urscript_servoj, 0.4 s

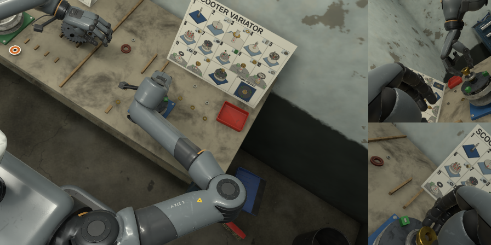R joints 71 58 -83 118 41 -63 80, 575 -58 137, 0 1 -100, 98 18 0, 25, tips 16 26 123, 25 68 124, 6 67 124, -13 40 61. L joints 37 68 -33 93 136 -53 -68, 599 190 185, 16 -51 -84, -25 81 -54, 31, tips 17 -23 123, 26 -70 124, 6 -71 125, -15 -71 121. Torso joints 672. Base. Camera 103 -277 1106, 41 7 -91, 52 -84 17
servoj([1.2475, 1.0204, -1.4570, 2.0673, 0.7200, -1.0997, 1.3942]) # right
rq_move(188) # right
set_thumb([0.016, 0.026, 0.123]) # right
set_index([0.025, 0.068, 0.124]) # right
set_middle([0.006, 0.067, 0.124]) # right
set_ring([-0.013, 0.040, 0.061]) # right
servoj([0.6513, 1.1929, -0.5771, 1.6150, 2.3813, -0.9283, -1.1887]) # left
rq_move(172) # left
set_thumb([0.017, -0.023, 0.123]) # left
set_index([0.026, -0.070, 0.124]) # left
set_middle([0.006, -0.071, 0.125]) # left
set_ring([-0.015, -0.071, 0.121]) # left
set_torso([0.672])
set_base([0.000, 0.000, 0.0000])

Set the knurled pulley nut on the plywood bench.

servoj([1.2791, 1.0349, -1.4653, 2.0797, 0.7474, -1.0995, 1.3954]) # right
rq_move(228) # right
set_thumb([0.017, 0.036, 0.121]) # right
set_index([0.025, 0.062, 0.123]) # right
set_middle([0.006, 0.062, 0.122]) # right
set_ring([-0.013, 0.041, 0.058]) # right
rq_move(173) # left
set_thumb([0.017, -0.023, 0.124]) # left
set_middle([0.006, -0.070, 0.125]) # left
set_base([0.000, 0.000, -0.0004])
